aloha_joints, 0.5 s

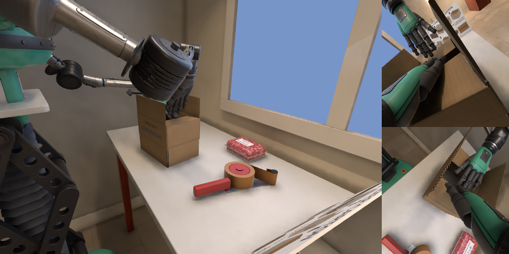R joints 53 24 -55 82 61 -91 -42, 477 -92 231, -1 -43 -90, 4 90 -43, 29, tips 56 104 74, 26 143 97, 4 153 102, -17 142 102, -40 123 85. L joints 35 25 -34 60 91 -73 -86, 496 114 134, 1 -28 -96, -4 96 -28, 30, tips 55 -104 74, 27 -143 97, 4 -154 100, -17 -142 101, -40 -123 85. Torso joints 441. Base. Camera 39 -647 435, 61 72 -34, 77 -64 1
[0.612, 0.431, -0.599, 1.049, 1.593, -1.267, -1.508, 0.31, 0.055, -0.104, 0.074, 0.027, -0.143, 0.097, 0.004, -0.154, 0.100, -0.017, -0.142, 0.101, -0.040, -0.123, 0.085, 0.923, 0.412, -0.968, 1.433, 1.068, -1.590, -0.735, 0.30, 0.056, 0.104, 0.074, 0.026, 0.143, 0.097, 0.004, 0.153, 0.102, -0.017, 0.142, 0.102, -0.040, 0.123, 0.085, 0.441, 0.000, 0.000, 0.000]

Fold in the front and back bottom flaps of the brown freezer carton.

[0.614, 0.429, -0.600, 1.042, 1.591, -1.267, -1.512, 0.30, 0.055, -0.104, 0.075, 0.027, -0.144, 0.097, 0.005, -0.153, 0.103, -0.017, -0.145, 0.097, -0.040, -0.123, 0.085, 0.458, 0.737, -0.701, 2.009, 1.043, -1.076, -0.509, 0.30, 0.056, 0.104, 0.074, 0.026, 0.143, 0.096, 0.004, 0.153, 0.102, -0.018, 0.145, 0.097, -0.040, 0.123, 0.085, 0.441, 0.000, 0.000, 0.000]
